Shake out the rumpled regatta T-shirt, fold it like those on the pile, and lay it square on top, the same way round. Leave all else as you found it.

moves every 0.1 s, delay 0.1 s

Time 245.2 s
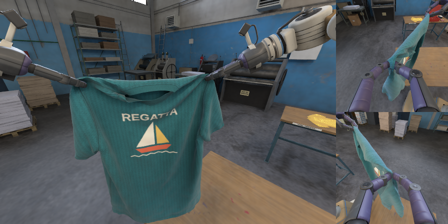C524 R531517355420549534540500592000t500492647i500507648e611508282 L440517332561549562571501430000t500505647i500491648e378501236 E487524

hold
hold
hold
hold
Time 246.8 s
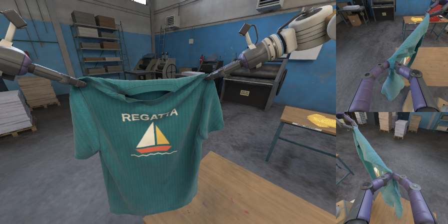C524 R531517355420549534540500592000t500492647i500507648e611508282 L440517332561549562571501430000t500505647i500491648e378501236 E487524

hold
hold
hold
hold
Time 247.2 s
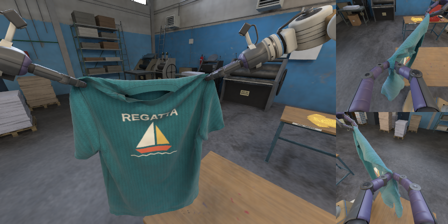C524 R531517355420549534540500592000t500492647i500507648e611508282 L440517332561549562571501430000t500505647i500491648e378501236 E487524

hold
hold
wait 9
R503499506500503500500 L507499500
R508500514501506501500 L515499502501499499500
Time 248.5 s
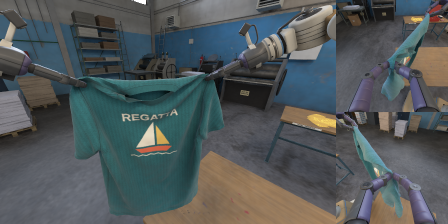C524 R532517356420549536541500591000t500492647i500507648e611507282 L441517333561549562571501430000t500505647i500491648e378501236 E487524

R513499522502510501500 L524499505
R516497526502512502500 L529499506502498499500
R516496528502513502500 L531499506502498499500
R515497528502513502500 L531499505502498499500
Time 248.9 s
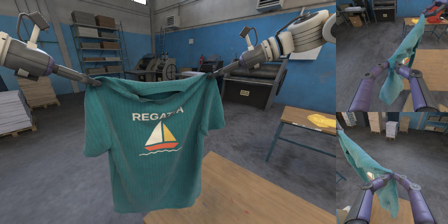C524 R538517367426546549555500584000t500492647i500507648e610508283 L452517336560548565573502432000t500505647i500491648e383499241 E487524

R515497529502514502500 L530499505502498498500
R515497530502514502500 L530499505
R515498529502514501500 L530499505502499498500
R514500528502514501500 L530498505502498499500
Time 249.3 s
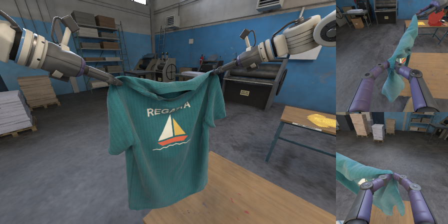C524 R545517381436544563570499572000t500492647i500507648e608508285 L465517339559545567574501433000t500505647i500491648e390496246 E487524

R514500528502514502500 L530497505502498499500
R514499528503514502500 L529497506502498498500
R514499528503514502500 L528498506502498498500
R513499528502513502500 L528498505
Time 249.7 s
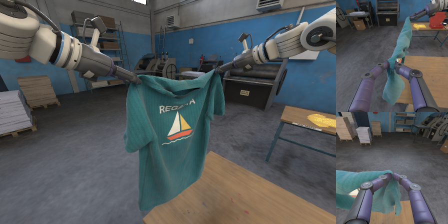C524 R552517394448540575582500557000t500492647i500507648e604508289 L478517342558543569576501435000t500505647i500491648e398494252 E487524

R513498528502513501500 L529498505502498499500e526496511
R514498527502513501500 L529499505502498498500e526497510
R512498522502512501500 L524498503
R509499517502509501500 L519499501501499499500
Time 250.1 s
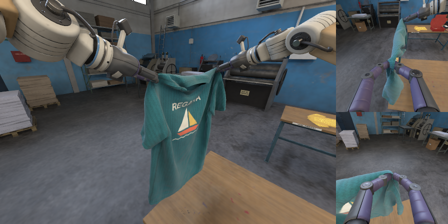C524 R558517406461538584591501542000t500492647i500507648e598508293 L490517345557541571577501437000t500505647i500491648e409492255 E487524

R503498508502505501500 L510499500
hold
hold
hold
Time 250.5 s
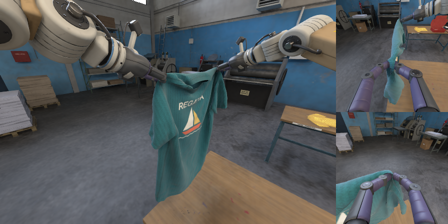C524 R559517409465536586593501538000t500492647i500507648e596508294 L493517345557540572578501437000t500505647i500491648e411492256 E487524

hold
hold
R498499498 L498498499
L497498498
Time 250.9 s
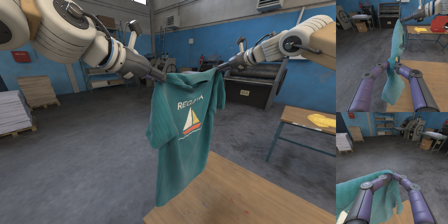C524 R559517409465536586593501538000t500492647i500507648e596508295 L493517346557540572578501437000t500505647i500491648e411492256 E487524

hold
hold
hold
L499499498
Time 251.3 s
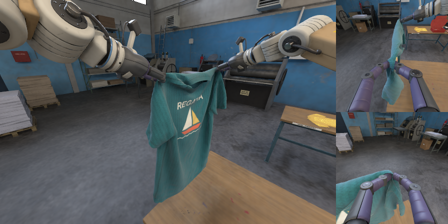C524 R559517409465536586593501538000t500492647i500507648e596508295 L493517345557540572578501437000t500505647i500491648e411492256 E487524

hold
hold
hold
E500503
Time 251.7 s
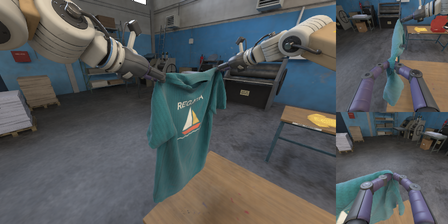C524 R559517409465536586593501538000t500492647i500507648e596508295 L493517346557540572578501437000t500505647i500491648e411492256 E487524

E499518
E497544
E495565
E495570
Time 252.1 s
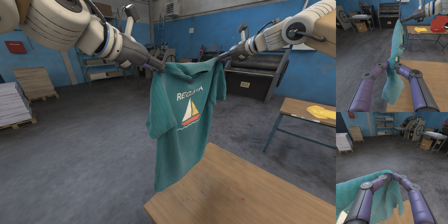C531 R558514410464536586592501538000t500492647i500507648e596505296 L491514346556540572578501438000t500505647i500491648e411489256 E487532

E496551
hold
hold
hold
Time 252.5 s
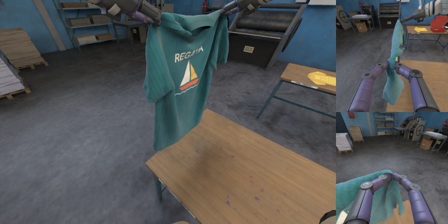C541 R555510412463536585592501540000t500492647i500507648e595501299 L490510347555540573579501439000t500505647i500491648e410485256 E486542

hold
hold
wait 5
R499500498 L499499498
R499506498e495507503 L499504498e500511505
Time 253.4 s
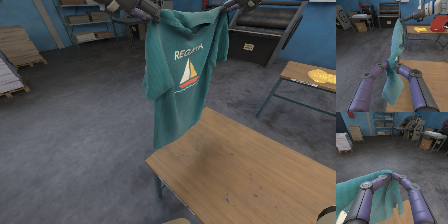C542 R555510412463536585592501540000t500492647i500507649e595501299 L490510347555540573579501439000t500505647i500491648e410485256 E486542

R499514498e495516504 L499512498e498521507
R498520498e496523504 L499519498e498528508
R499524498e499526504 L499524498e497529508
R499526498e500526504 L499526498e497529508
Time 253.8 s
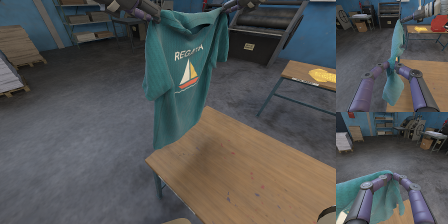C542 R555511412463536585592501540000t500492647i500507649e595503299 L490510347555540573579501439000t500505647i500491648e409489258 E486542

R500523497e498524503 L499522498e498527506
R499519497e496523503 L498519498e500526504
R498519497e495524504 L499520497e500527504
R498521497e495524504 L499521497e500527505
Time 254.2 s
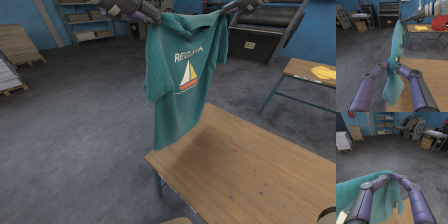C542 R555512412463536585592501540000t500492647i500507649e596504299 L490511347555540573579501439000t500505647i500491648e408490260 E486542

R499521498e496524504 L498521498e500527505
R499522498e497525504 L499523498e499528506
R499519498e496523504 L499520498e500526505
R499514497e493521504 L499515498e502524504
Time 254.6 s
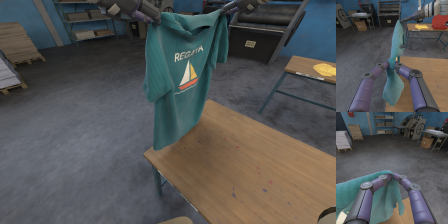C542 R555512412463536585592501540000t500492647i500507649e596504299 L490511347555540573579501439000t500505647i500491648e408492261 E486542

R499506497e493513503 L499506498e502517504
Re495505503
hold
hold
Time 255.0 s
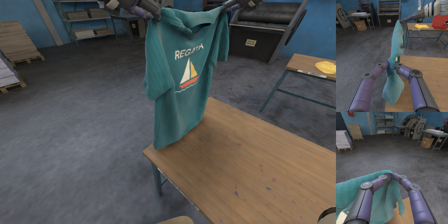C542 R555510412463536585592501540000t500492647i500507649e595502299 L490509347555540573579501439000t500505647i500491648e408491261 E486542

hold
hold
hold
hold
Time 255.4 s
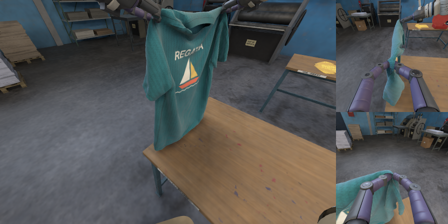C542 R555510412463536585592501540000t500492647i500507649e595502299 L490509347555540573579501439000t500505647i500491648e408491261 E486542

hold
hold
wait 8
R502503495499500499500 L501504495
R506509491 L505510491
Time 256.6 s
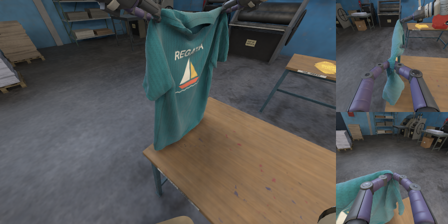C542 R555510412463537585592501540000t500492647i500507649e596502299 L490509347555540573579501439000t500505647i500491648e408491261 E486542

R508515488498500499500 L509516487499501501500
R510519486498500499500 L512520484498501502500
R510521486497500499500 L512522484
R510521486497500499500 L511523484498500501500
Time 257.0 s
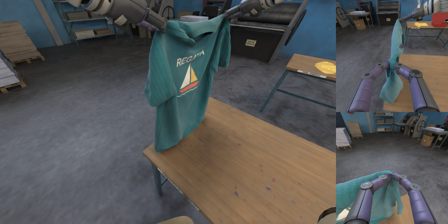C542 R559518408464539584592501539000t500492647i500507649e604506296 L494517342555542572579502438000t500505647i500491648e408492262 E486542

R511521485497500499500 L510523484498501501500
R513523484498500499500 L511523483498501502500
R513523485498499498500 L512523482498501502500
R512522487497499498500 L512522482498501502500
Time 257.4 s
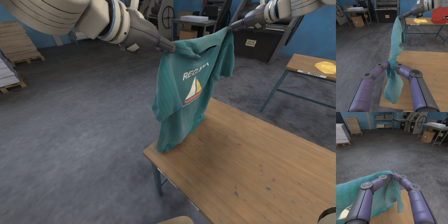C542 R564528402464543583592501539000t500492647i500507649e612511292 L499527336555545570578502438000t500505647i500491648e411493264 E486542

R511522488497500499500 L512522483498501501500
R510522488497500499500 L513521484498501501500
R510522487497500499500 L513521485498500501500
R509522487497500499500 L512522485498500502500
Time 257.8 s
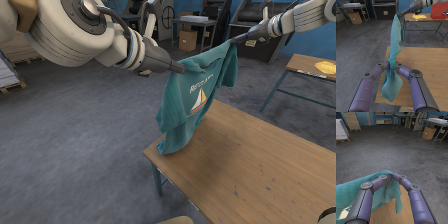C542 R569538398465547581592501540000t500492647i500507649e617516289 L505537330555548568577501437000t500505647i500491648e415494267 E486542

R508517488498500499500 L510519488
R506512490498499499500 L507514491499501501500
R502505494 L503507494
hold
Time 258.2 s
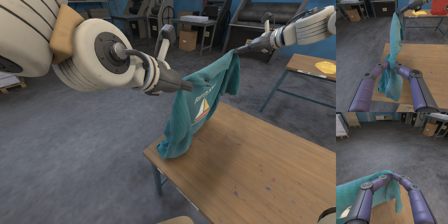C542 R572546394465550579592501540000t500492647i500507649e620519287 L509545326555550567577502436000t500505647i500491648e418495268 E486542

R498498498
hold
hold
hold
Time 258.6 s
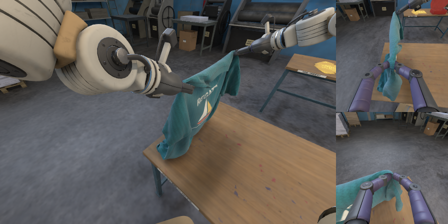C542 R572546394465550579592501540000t500492647i500507649e620519287 L509545326555550567577501436000t500505647i500491648e419495268 E486542

hold
hold
hold
hold
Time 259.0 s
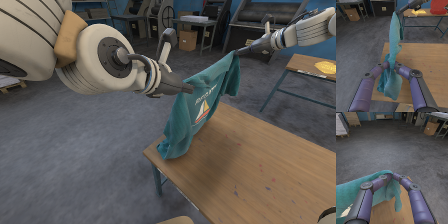C542 R572546394465550579592501540000t500492647i500507649e620519287 L509545326555550567577501436000t500505647i500491648e418495268 E486542

hold
hold
hold
hold
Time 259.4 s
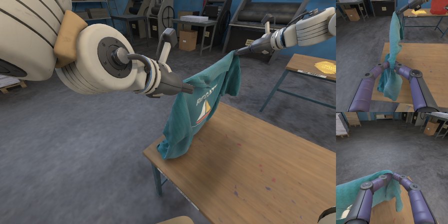C542 R572546394465550579592501540000t500492647i500507649e620519287 L509545326555550567577501436000t500505647i500491648e418495268 E486542

hold
hold
hold
hold
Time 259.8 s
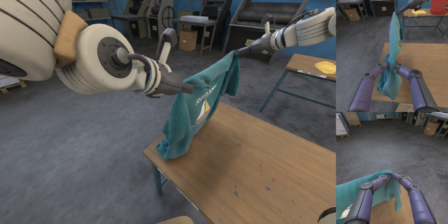C542 R572546394465550579592501540000t500492647i500507649e620519287 L509545326555550567577501436000t500505647i500491648e418495268 E486542

hold
hold
hold
hold
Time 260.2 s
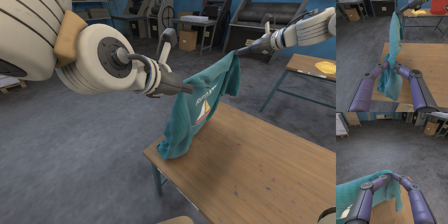C542 R572546394465550579592501540000t500492647i500507649e620519287 L509545326555550567577501436000t500505647i500491648e418495268 E486542

hold
hold
hold
hold
hold
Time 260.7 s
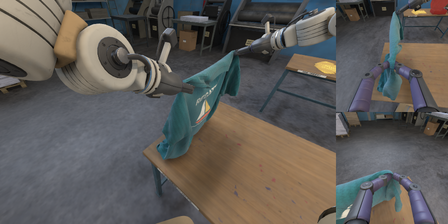C542 R572546394465550579592501540000t500492647i500507649e620519287 L509545326555550567577501436000t500505647i500491648e418495268 E486542

hold
hold
hold
hold
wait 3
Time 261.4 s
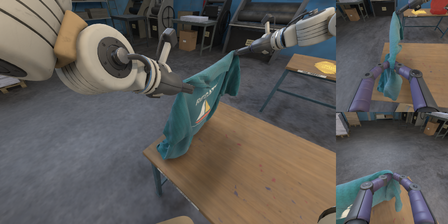C542 R572546394465550579592501540000t500492647i500507649e620519287 L509545326555550567577501436000t500505647i500491648e418495268 E486542

B496498500
B489493500
B480487501
L503498495 B472482501
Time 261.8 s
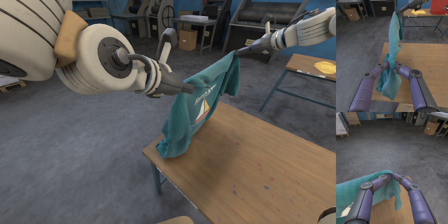C542 R573546393465550579592501540000t500492647i500507649e622519286 L510545325555550567577501436000t500505647i500491648e420495267 E486542

B464477501
B459474500
B455471501
B451469501
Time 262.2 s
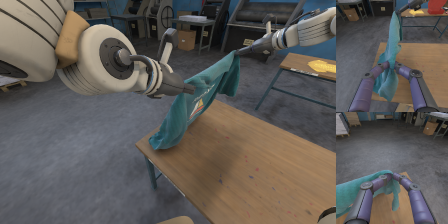C542 R573546393465550579592501540000t500492647i500507649e620519287 L510545325555550567577502436000t500505647i500491648e419495268 E486542

B449468501
B450468501
B451469501
B455471501
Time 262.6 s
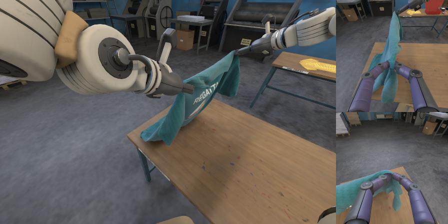C542 R572546394465550579592501540000t500492647i500507649e620519287 L509545326555550567577502436000t500505647i500490648e418495269 E486542

B461475500
B468479500
B475484500
B485490501
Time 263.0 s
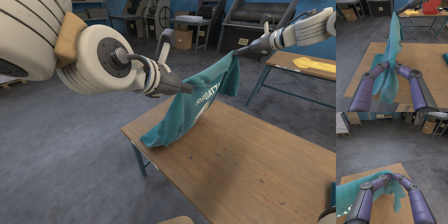C542 R572546394465550579592501540000t500492647i500507649e619519288 L509545326555550567577502436000t500505647i500491648e417495269 E486542

B494496500
hold
hold
hold
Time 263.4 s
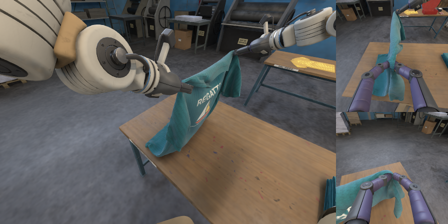C542 R572546394465550579592501540000t500492647i500507649e620519288 L509545326555551567577501436000t500505647i500491648e418495268 E486542

hold
hold
hold
hold
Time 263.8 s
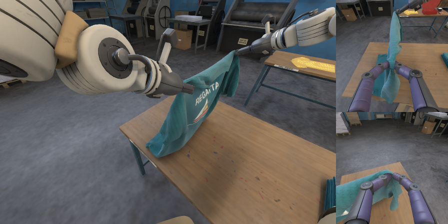C542 R572546394465550579592501540000t500492647i500507649e620519287 L509545326555550567577502436000t500505647i500491648e418495269 E486542

hold
hold
hold
hold
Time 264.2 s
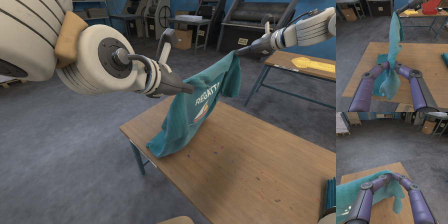C542 R573546394465550579592501540000t500492647i500507649e620519287 L509545326555550567577501436000t500505647i500491648e419495268 E486542

R499500498 L499500498
R499505498e499513504 L499505498e500513505
R499512498e500524505 L499513498e499523506
R500520499e499531506 L499519499e499529506
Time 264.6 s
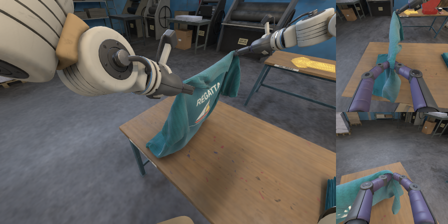C542 R572546393465550579592501540000t500492647i500507649e620521288 L509546326555551567577501436000t500505647i500491648e418497270 E486542

R500523499e500532505 L499523499e500530507
R499526498e501532504 L499526498e500531508
R499524498e500529504 L499525497e500529506
R499520498e499527504 L499521498e500527504
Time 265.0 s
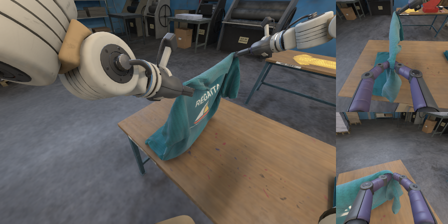C542 R573548393465550579592501540000t500492647i500507649e621525289 L509547325555551567577501436000t500505647i500491648e418500272 E486542

R499518498e499526504 L499519498e500526503
R499521498e499527504 L499521498e500527504
R499522498e499528504 L499522498e501528505
R499521499e499526504 L499521499e501526504
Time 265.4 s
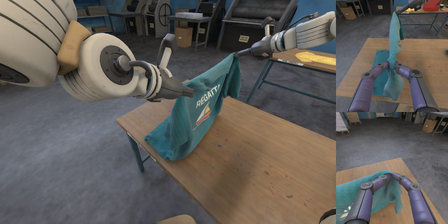C542 R573548392465550579592501540000t500492647i500507649e621527289 L509547325555550567577501436000t500505647i500491648e418501272 E486542

R499519499e498525504 L499520499e501525504
R499518498e498525504 L499519498e501525503
R499519498e499526504 L499519498e501526504
R499520498e499527504 L499520498e501526504
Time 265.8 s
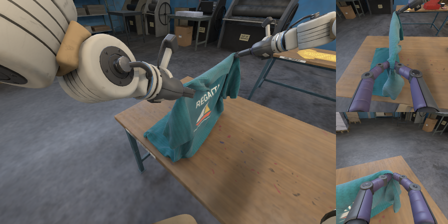C542 R573548392465550579592501540000t500492647i500507649e621528289 L510547324555551567577501436000t500505647i500491648e418502273 E486542

R499519498e498527505 L500520498e501526504
R499516498e497526505 L500517498e501525503
R499511498e497523506 L499512498e500521503
R499503499e497514505 Le500512502
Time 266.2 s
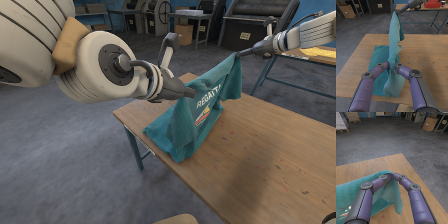C542 R573546391465550579592501540000t500492647i500507649e621530290 L510546323555551567577501436000t500505647i500491648e418503273 E486542

hold
hold
hold
R499499498
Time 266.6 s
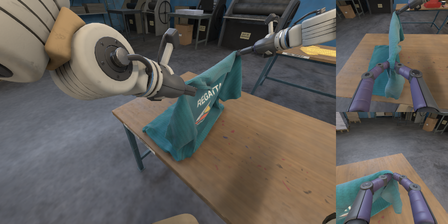C542 R573545391465550579592501540000t500492647i500507649e621531290 L510545323555550567577501436000t500505647i500491648e418503273 E486542

hold
hold
hold
hold
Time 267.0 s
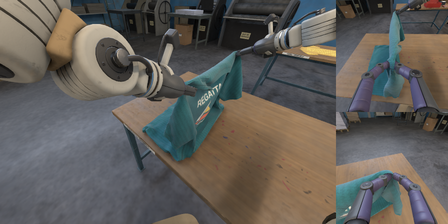C542 R573546391465550579592501540000t500492647i500508649e621530290 L510545323555550567577501436000t500505647i500491648e418503273 E486542

hold
hold
hold
hold
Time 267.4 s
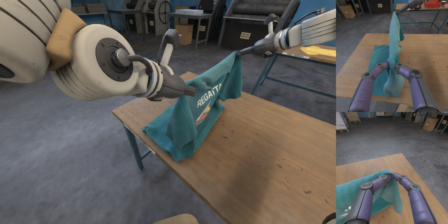C542 R573546391465550579592501540000t500492647i500508649e621530290 L510545323555550567577501436000t500505647i500491648e418503273 E486542

hold
hold
hold
hold
